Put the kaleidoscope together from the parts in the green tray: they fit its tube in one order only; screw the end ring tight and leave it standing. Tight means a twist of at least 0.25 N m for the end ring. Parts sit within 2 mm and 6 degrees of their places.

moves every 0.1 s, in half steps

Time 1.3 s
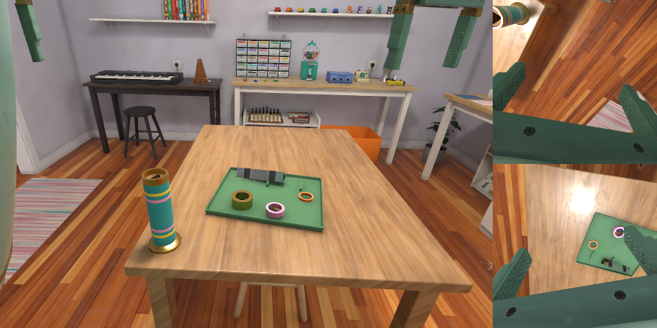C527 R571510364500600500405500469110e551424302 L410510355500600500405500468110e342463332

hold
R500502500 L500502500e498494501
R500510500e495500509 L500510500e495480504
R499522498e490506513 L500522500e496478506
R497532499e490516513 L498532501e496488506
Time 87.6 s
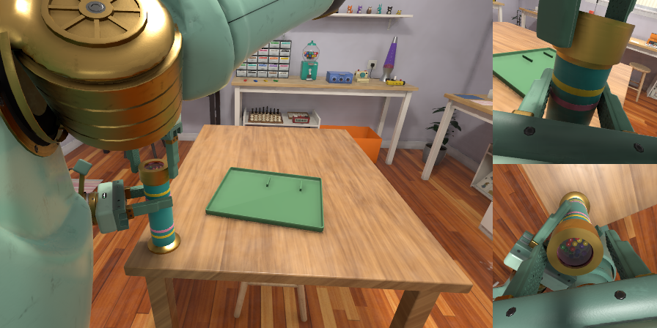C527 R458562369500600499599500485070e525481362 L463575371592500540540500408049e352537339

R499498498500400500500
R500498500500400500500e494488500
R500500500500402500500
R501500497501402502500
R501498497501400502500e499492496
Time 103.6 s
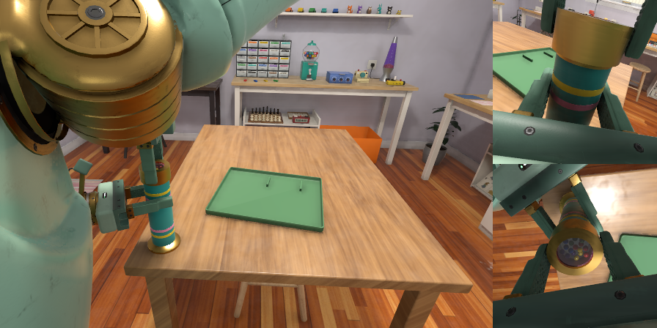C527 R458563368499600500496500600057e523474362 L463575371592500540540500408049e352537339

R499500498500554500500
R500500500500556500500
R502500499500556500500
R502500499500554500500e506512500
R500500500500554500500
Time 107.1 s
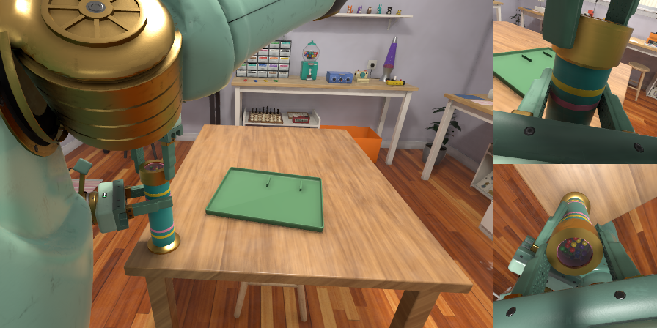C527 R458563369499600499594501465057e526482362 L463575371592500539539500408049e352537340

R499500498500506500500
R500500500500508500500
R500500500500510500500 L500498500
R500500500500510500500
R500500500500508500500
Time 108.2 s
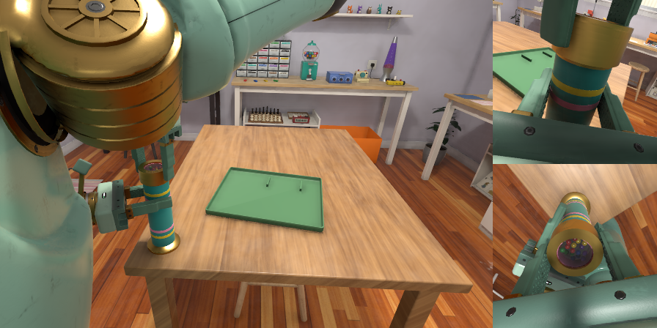C527 R458563369499600499591500458057e526482362 L463575371592500539539500408049e352537340

R499498498500512500500
R499498498500512500500
R499500498500512500500e503508501
R500500500500510500500
hold
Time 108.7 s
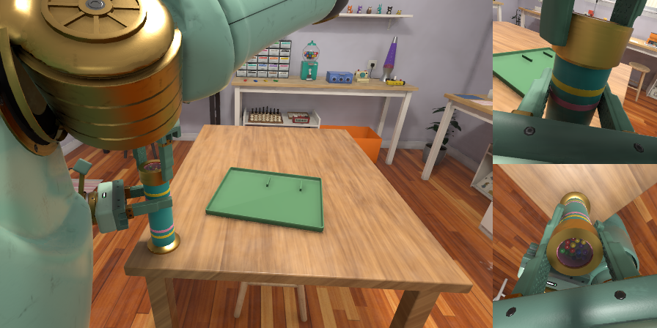C527 R458563369499600499587500450057e526483362 L463575371592500539539500408049e352537339

R501498497500504500500
R499498498500502500492
hold
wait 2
R501500497500504500500
R501500497500508500500
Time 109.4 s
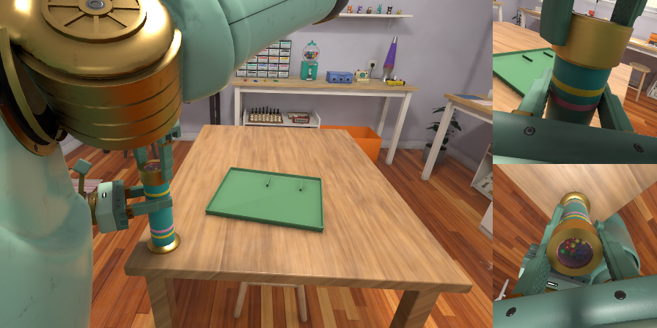C527 R458563368499600499586500449056e526483362 L463575371592500539539500408049e352537339

R500498500500508500500
R500498500500508500500
R500500500502508499500
R499500498502508499500
hold
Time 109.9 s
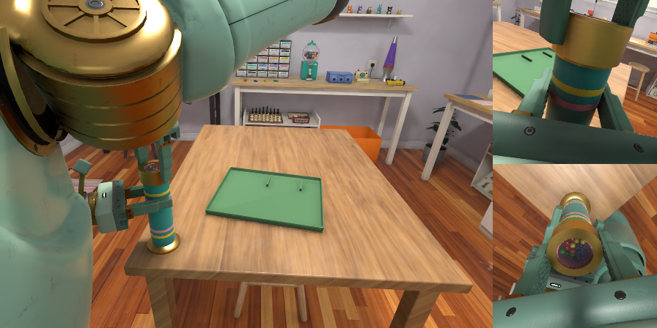C527 R458563368499600500582501443056e526483362 L463575371592500539539500408049e352537340

hold
R500498500500504500514
R500498500500504500510
hold
R501500497
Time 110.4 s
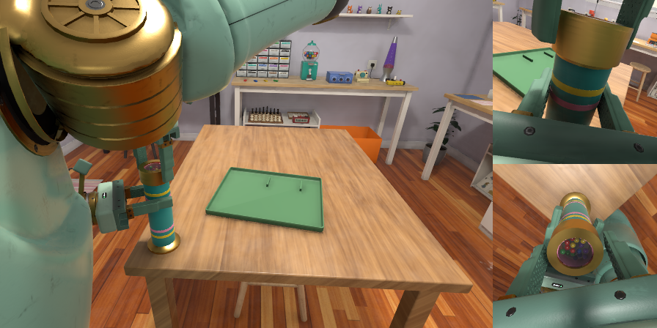C527 R458563369499600500581500442066e526483362 L463575371592500540540500408049e352537339

R501500497500500500514
R499496498
R498490501500500500510 L500500500
R498484501
R499478498 L499500498500500500514
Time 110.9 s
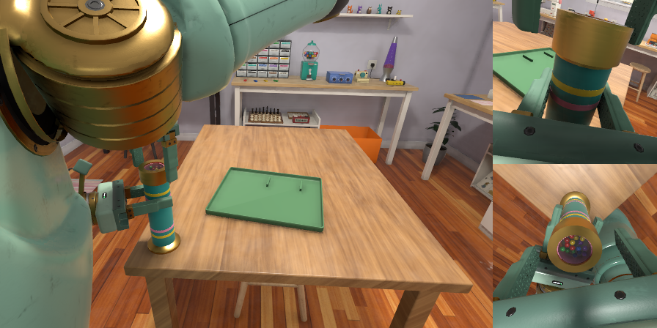C527 R458561369499600500581500442090e527483362 L463575371592500540540500408049e352537339

R500472500 L499500498500500500507
R500470500 L501500497500500500512
R503476501
R508482503 L500500500500500500513
R516482507
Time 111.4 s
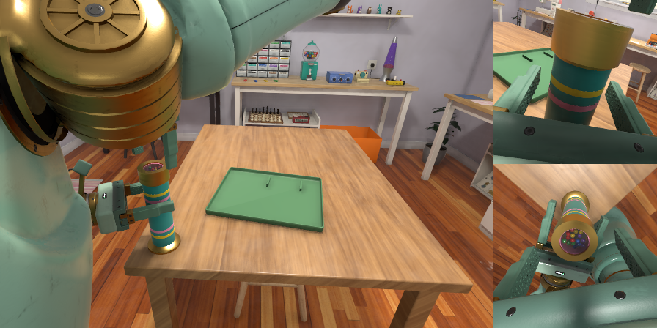C527 R459554369499600500581501442090e528480359 L463575371592500540540500408078e352537339

R518478508 L499498498500500500512
R523478508 L499498498
R526482511 L497500497
R527486515 L491500495
R529488514 L486498492
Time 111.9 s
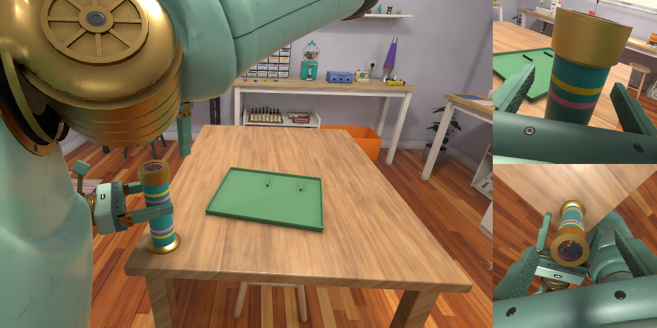C527 R465549372499600500581501442090e534482353 L462576370592500540540500408090e351538339

R529488512 L481498490
R530490512 L473500487
R531490514 L466500483e469492497
R532492515e519524482 L461500483
R532492515e517524483 L460500486
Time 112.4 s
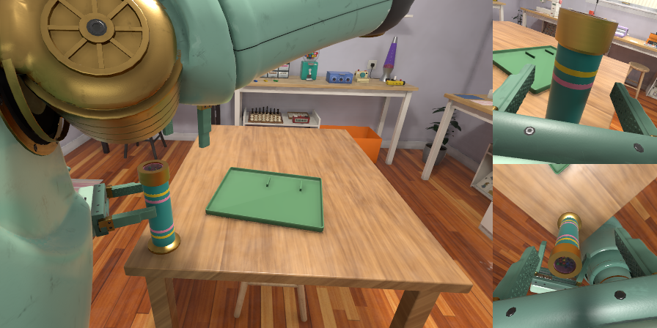C527 R473547376499600500581501442090e540488347 L456575367592500540540500408090e343536338

R534494515e513524484 L462500485
R536494516 L462496485
R539494517 L461494487
R539496517 L459490488
R538498515 L461488487
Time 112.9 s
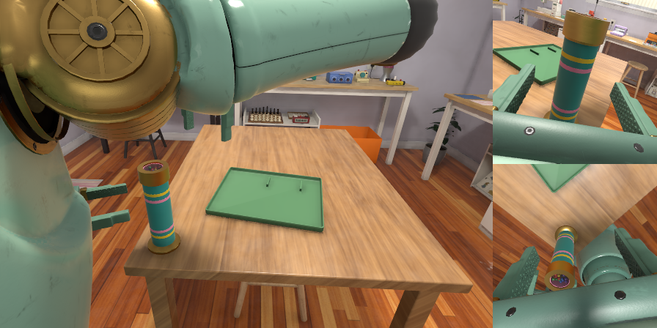C527 R484546381499600500581501442090e545495342 L443574363592500540540500408090e333534335

R536498516 L464486490
R534498515 L467486493
R528498511 L474488495
R520498507 L481490497
L490494497
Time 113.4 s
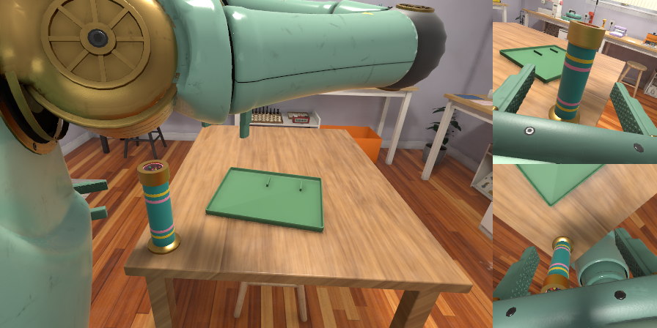C527 R491545384499600500581501442090e547502338 L436572361592500540540500408090e325531333

R503498501
hold
hold
hold
hold
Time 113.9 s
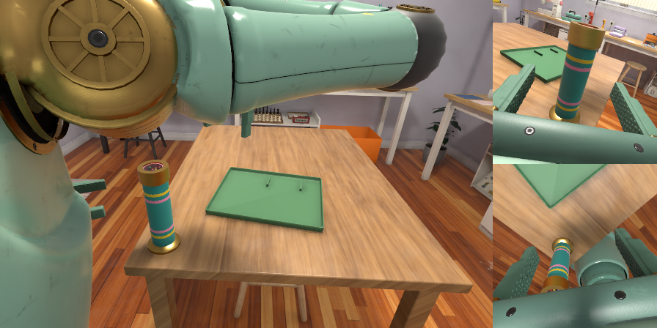C527 R492545385499600500581500442090e547502338 L435571361592500540540500408090e325531333

hold
hold
hold
hold
hold
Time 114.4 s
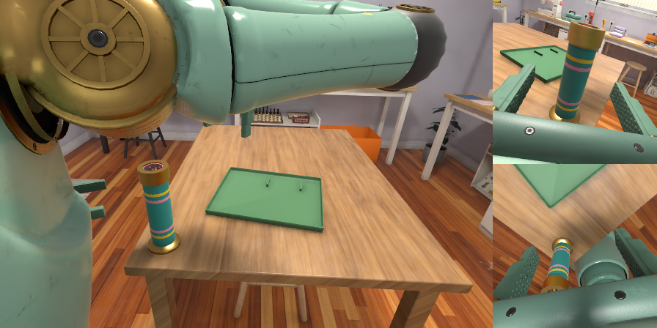C527 R492545385499600500581500442090e547502338 L435571361592500540540500408090e325531333

done
